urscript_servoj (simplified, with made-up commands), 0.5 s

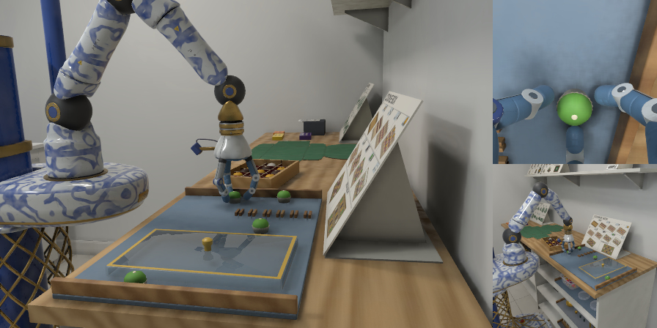R joints 13 31 16 112 -14 38 -51, 488 -2 29, 0 -1 -100, 46 89 -1, 43, tips 0 -30 146, 25 15 147, -25 15 147. Torso joints 505. Base. Camera 729 -1019 307, -20 96 -19, 98 19 -4
servoj([0.2259, 0.5482, 0.2766, 1.9608, -0.2477, 0.6608, -0.8896])
rq_move(178)
set_thumb([0.000, -0.030, 0.146])
set_index([0.025, 0.015, 0.147])
set_middle([-0.025, 0.015, 0.147])
set_torso([0.505])
set_base([0.000, 0.000, 0.0000])

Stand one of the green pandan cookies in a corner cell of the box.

servoj([0.2274, 0.5465, 0.2766, 1.9626, -0.2472, 0.6603, -0.8908])
rq_move(200)
set_thumb([0.000, -0.023, 0.146])
set_index([0.019, 0.011, 0.147])
set_middle([-0.019, 0.011, 0.147])
set_base([0.000, 0.000, 0.0001])
